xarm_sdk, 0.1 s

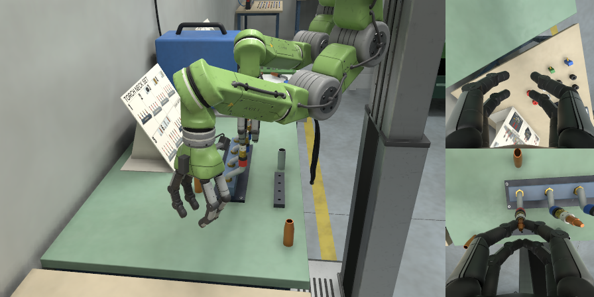R 297 114 187, 0 0 -100, -3 -100 0, 5, tips 18 -9 146, 18 13 146, -18 10 144, -18 0 144. L 370 486 201, 4 7 -100, -86 50 0, 34, tips 18 25 147, 18 -25 146, -18 -25 146, -18 25 146. Base. Camera 230 1089 652, 13 -88 -45, -99 -13 -3
right.set_servo_cartesian([297.3, 114.0, 187.4, -179.9, 0.0, -1.7])
right.set_gripper_position(37)
right.move_thumb(18.2, -8.6, 146.3)
right.move_index(18.4, 12.9, 145.7)
right.move_middle(-18.4, 10.2, 144.0)
right.move_ring(-18.4, -0.4, 143.5)
left.set_servo_cartesian([370.3, 485.8, 200.9, -179.8, 4.6, -120.2])
left.set_gripper_position(232)
left.move_thumb(18.4, 25.2, 146.6)
left.move_index(18.4, -25.2, 146.3)
left.move_middle(-18.4, -25.0, 146.3)
left.move_ring(-18.4, 24.8, 146.4)
base.move(0.0, 0.0, 0.0)

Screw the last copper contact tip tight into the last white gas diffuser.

right.set_servo_cartesian([298.0, 118.7, 186.9, -180.0, 0.0, -13.2])
right.set_gripper_position(0)
right.move_thumb(18.4, 6.2, 139.1)
right.move_index(18.4, -10.9, 134.0)
right.move_middle(-18.4, -6.1, 136.3)
right.move_ring(-18.4, 15.4, 134.4)
left.set_servo_cartesian([370.4, 485.5, 200.9, -179.8, 4.6, -120.2])
left.move_thumb(18.3, 25.5, 146.5)
left.move_index(18.4, -25.1, 146.3)
left.move_middle(-18.4, -24.2, 146.2)
left.move_ring(-18.4, 24.3, 146.3)
base.move(-0.1, 0.0, 0.0)
